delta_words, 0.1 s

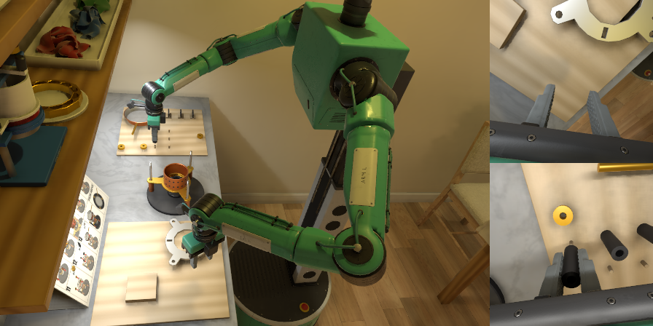R -247 942 1207, 0 100 0, -15 0 99, 18. L 3 884 590, 0 100 0, 78 0 62, 42. Base. Camera 1015, 9 65 76, 99 -14 0

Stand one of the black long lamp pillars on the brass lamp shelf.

R left 1 up 19 near 1 close 18 L right 0 B500500500
